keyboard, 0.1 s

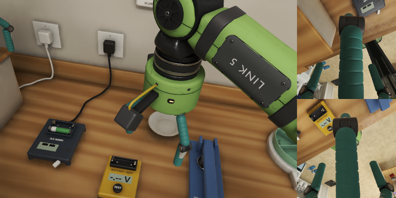R 55 328 289, 0 100 0, 99 0 -13, 102. L -302 292 426, 0 100 0, 99 0 -13, 102. Camera 554, 6 64 76, 100 -10 0

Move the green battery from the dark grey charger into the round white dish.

R> x31
